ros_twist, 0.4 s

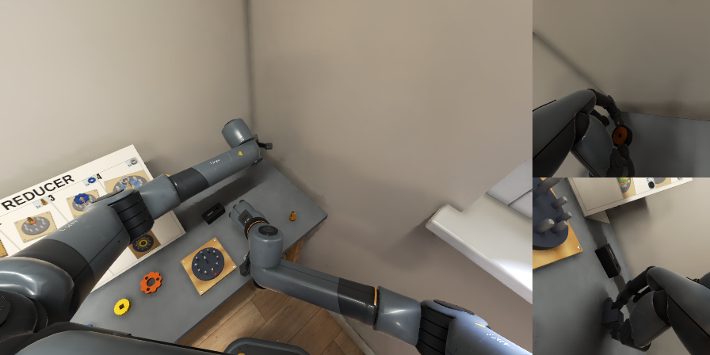R 480 117 31, 51 -10 -85, 52 83 22, 7, tips 15 30 122, 25 62 124, 6 45 63, -14 42 57. L 723 150 54, 0 0 -100, -100 -5 0, 14, tips 17 -25 108, 26 -65 108, 6 -45 63, -14 -43 57. Base. Camera 126 11 671, 63 9 -77, 14 -99 0

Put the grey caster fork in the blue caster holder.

right_twist: {linear: {x: 0.000, y: 0.000, z: 0.000}, angular: {x: 0.00, y: 0.00, z: 0.00}}
right_gripper: {position: 0.024}
right_thumb: {thumb_x: 0.002, thumb_y: -0.024, thumb_z: 0.002}
right_index: {index_x: 0.003, index_y: 0.028, index_z: 0.002}
right_middle: {middle_x: 0.000, middle_y: 0.003, middle_z: 0.018}
right_ring: {ring_x: 0.000, ring_y: -0.004, ring_z: 0.018}
left_twist: {linear: {x: 0.000, y: 0.000, z: 0.000}, angular: {x: 0.00, y: 0.00, z: 0.00}}
left_gripper: {position: 0.000}
left_thumb: {thumb_x: 0.000, thumb_y: 0.000, thumb_z: 0.000}
left_index: {index_x: 0.000, index_y: 0.000, index_z: 0.000}
left_middle: {middle_x: 0.000, middle_y: 0.000, middle_z: 0.000}
left_ring: {ring_x: 0.000, ring_y: 0.000, ring_z: 0.000}
cmd_vel: {linear: {x: 0.000, y: 0.000}, angular: {z: 0.000}}
